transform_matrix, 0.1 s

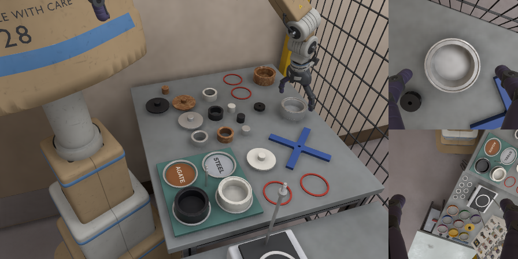R 282 -35 586, 0 0 -100, 0 100 0, 126, tips 0 -74 146, 0 74 147. L 216 712 73, 1 21 -98, 100 -3 0, 114, tips 0 66 146, 0 -65 147. Base. Camera 660 -111 740, -57 45 -69, 63 78 -1
right matrix: -1.000 0.000 -0.002 0.282 0.000 1.000 -0.003 -0.035 0.002 -0.003 -1.000 0.586; gripper: 0.126; thumb: 0.000 -0.074 0.146; index: 0.000 0.074 0.147
left matrix: 0.033 0.999 0.005 0.216 0.977 -0.033 0.209 0.712 0.209 -0.002 -0.978 0.073; gripper: 0.114; thumb: 0.000 0.066 0.146; index: 0.000 -0.065 0.147
base: 0.000 0.000 0.000

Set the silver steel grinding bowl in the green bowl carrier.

right matrix: -1.000 0.000 -0.001 0.282 0.000 1.000 -0.001 -0.035 0.001 -0.001 -1.000 0.586
left matrix: 0.033 0.999 0.005 0.216 0.978 -0.033 0.208 0.712 0.208 -0.002 -0.978 0.063
